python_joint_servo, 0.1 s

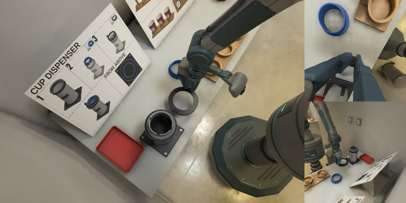R joints -31 41 114 -1 25 -79, 455 251 73, 0 -1 -100, -94 -35 0, 10. Torso joints 199. Base. Camera 278 534 755, 32 -17 -93, -63 -77 -7
arm.servo_j([-0.537, 0.716, 1.989, -0.015, 0.436, -1.376])
arm.gripper.move(0.010)
torso.move(0.199)
base.move(0.000, 0.000, 0.000)

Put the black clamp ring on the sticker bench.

arm.servo_j([-0.536, 0.776, 1.984, -0.014, 0.376, -1.379])
arm.gripper.move(0.000)
